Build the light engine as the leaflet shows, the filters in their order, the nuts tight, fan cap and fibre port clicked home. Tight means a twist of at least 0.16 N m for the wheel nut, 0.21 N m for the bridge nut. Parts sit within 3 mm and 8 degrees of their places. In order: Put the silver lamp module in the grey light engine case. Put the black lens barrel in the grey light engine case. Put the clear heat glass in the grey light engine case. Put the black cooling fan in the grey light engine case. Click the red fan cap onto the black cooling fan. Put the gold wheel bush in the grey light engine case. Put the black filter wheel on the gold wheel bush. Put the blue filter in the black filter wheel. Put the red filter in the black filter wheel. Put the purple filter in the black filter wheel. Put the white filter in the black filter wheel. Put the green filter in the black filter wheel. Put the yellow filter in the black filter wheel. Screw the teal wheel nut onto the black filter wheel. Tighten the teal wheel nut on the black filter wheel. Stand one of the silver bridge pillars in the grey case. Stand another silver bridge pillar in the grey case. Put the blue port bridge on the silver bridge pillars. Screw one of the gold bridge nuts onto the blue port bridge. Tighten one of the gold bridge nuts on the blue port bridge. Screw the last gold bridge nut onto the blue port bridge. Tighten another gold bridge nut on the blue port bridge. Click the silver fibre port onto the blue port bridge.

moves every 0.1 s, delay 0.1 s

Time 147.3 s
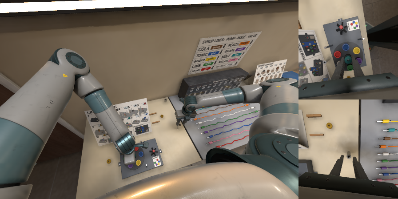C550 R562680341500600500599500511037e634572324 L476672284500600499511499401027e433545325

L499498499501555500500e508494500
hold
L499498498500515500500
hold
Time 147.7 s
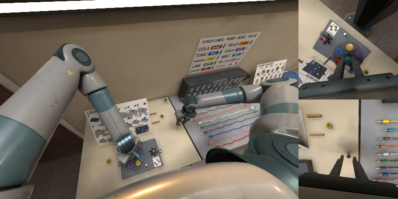C550 R562680341500600500599500511037e634572324 L476672284499600499449499414027e438542325

hold
hold
hold
L499497498500500500514
L499497498500500500510
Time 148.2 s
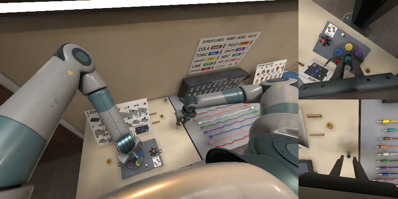C550 R562680341500600500599500511037e634571324 L476672284499600499445499416027e438542325

hold
hold
L500500499500491500500
L500500500501471500500
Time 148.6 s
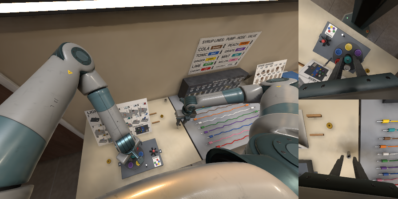C550 R562680341500600500599500511037e634572324 L476672284499600499445499416037e438541326

L499500499501451500500
L499500499500437499500e433551490
L499500498500431499500e414578478
L498500498500429500500e416586470
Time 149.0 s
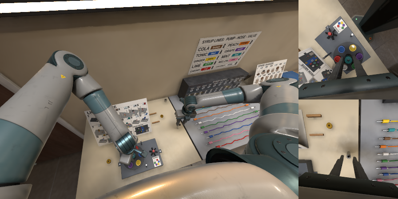C550 R561680341500600500599500511037e634572324 L476672285499600500476499403037e426549325

L497501498500429501500
L497500499500429501500
L499500499500429500500
L500500499501428500500
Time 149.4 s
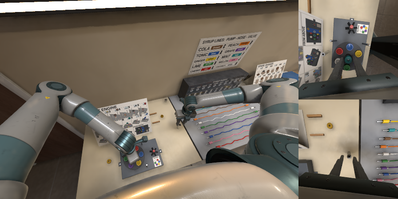C550 R562680341500600500599500511037e635572324 L477672284500600499560499420037e405574316

L499500499501428500500
L498500499501428500500
L498500499500429500500
L498500499500431500500e488533477
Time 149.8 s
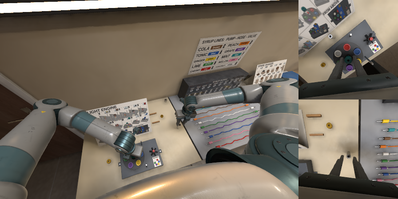C550 R562680341500600500599500511037e634572324 L476672285500600500599500487037e396589307

L499500499500433500500e492528480
L499500499501432500500
L500499499501431500500
L499500498501429500500
